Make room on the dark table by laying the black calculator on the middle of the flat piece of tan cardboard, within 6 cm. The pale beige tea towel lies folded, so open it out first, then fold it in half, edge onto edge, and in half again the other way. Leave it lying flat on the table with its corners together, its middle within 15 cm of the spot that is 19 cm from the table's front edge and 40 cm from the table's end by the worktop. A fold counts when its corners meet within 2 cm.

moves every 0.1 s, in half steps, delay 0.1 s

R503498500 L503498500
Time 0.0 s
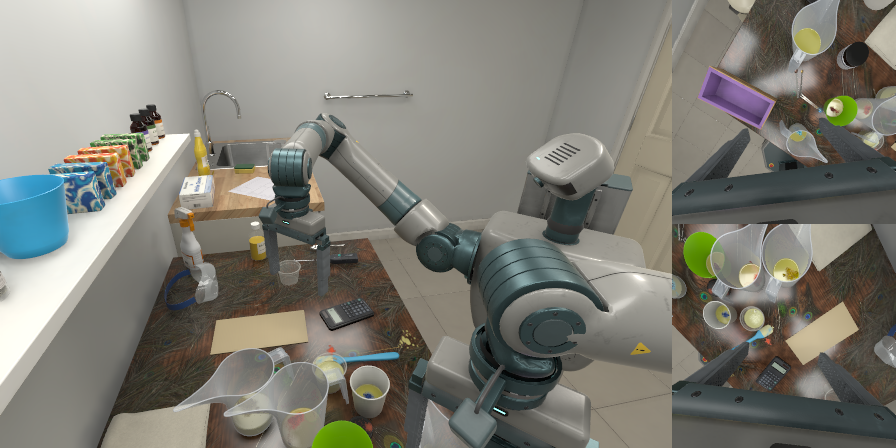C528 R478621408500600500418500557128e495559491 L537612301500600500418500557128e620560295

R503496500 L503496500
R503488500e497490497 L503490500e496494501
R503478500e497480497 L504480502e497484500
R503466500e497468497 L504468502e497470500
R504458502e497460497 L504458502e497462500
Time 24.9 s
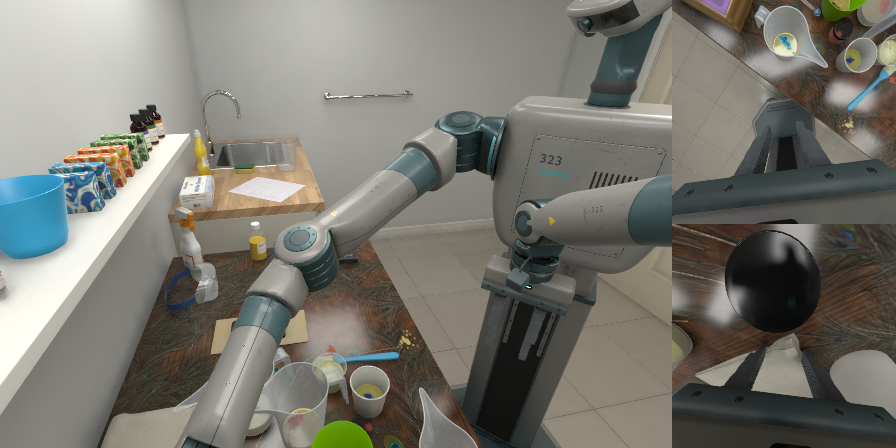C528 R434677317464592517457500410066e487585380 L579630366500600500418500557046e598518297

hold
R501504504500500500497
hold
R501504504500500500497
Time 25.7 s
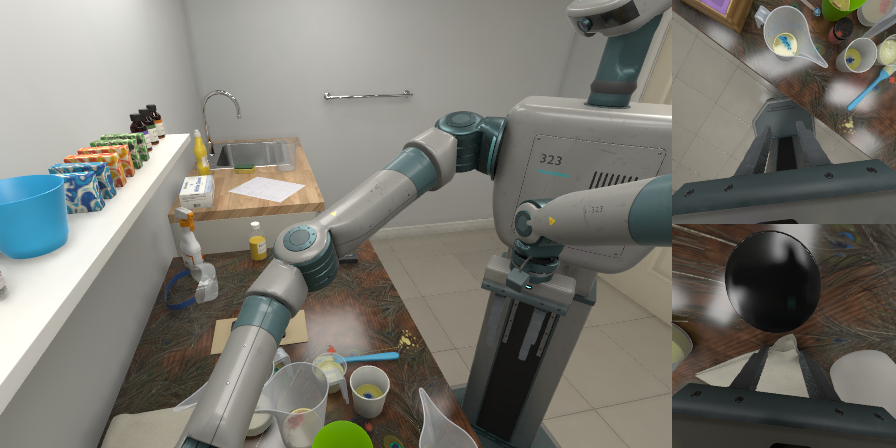C528 R434677317464592517457500410057e487585380 L579630366500600500418500557046e598518297

hold
R501504504500500500497
hold
R501502504500500500497
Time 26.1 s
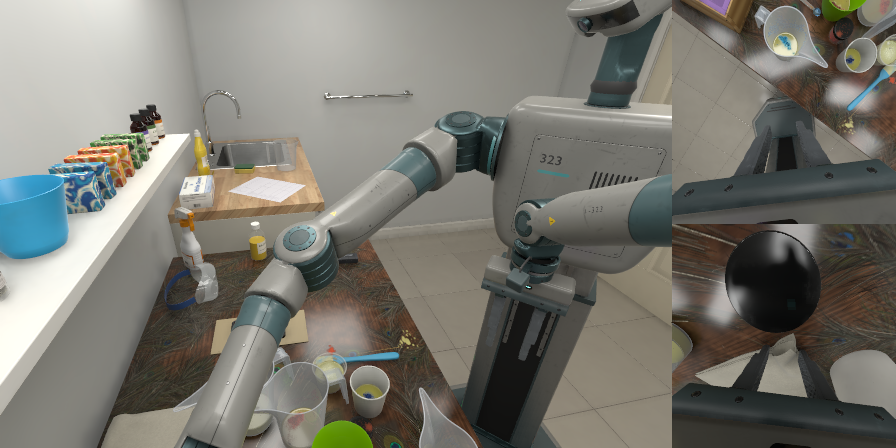C528 R434677317465592517457500410053e487585380 L579630366500600500418500557046e598518297

hold
R501502504500500500497
hold
R501502504500500500497
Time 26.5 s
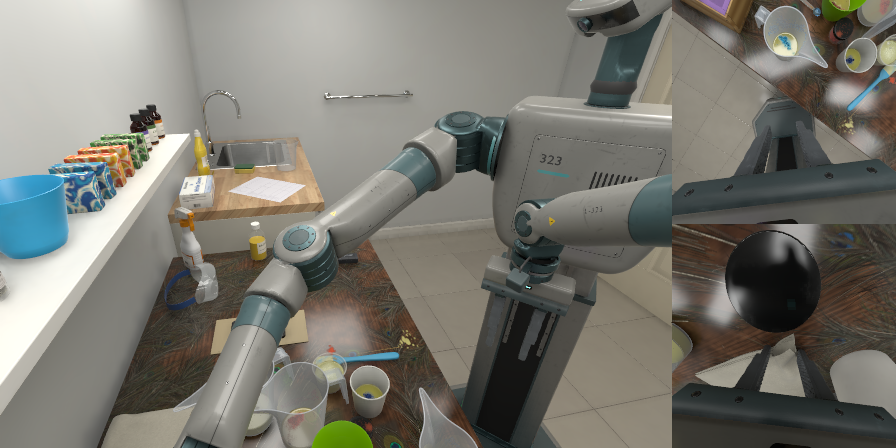C528 R434677317465592517457500410049e487585381 L579630366500600500418500557046e598518297

hold
R501502504500500500497
hold
R501502504501500502497
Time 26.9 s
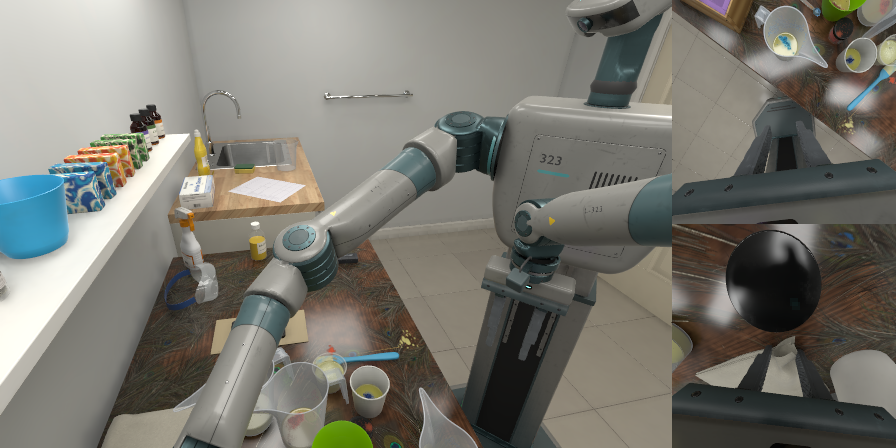C528 R434677317465592517457500410044e487585381 L579629366500600500418500557046e598518297

hold
R503502503501500502497
R501502504500500500500
R501504504500500500497
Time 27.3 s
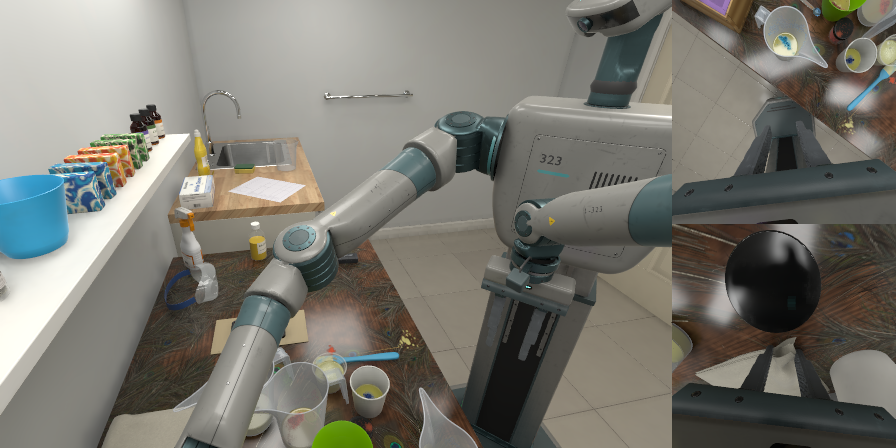C528 R434677317464592517457500410040e487585380 L579630366500600500418500557046e598518297

hold
R501502504500500500497
hold
R503502503500500500497
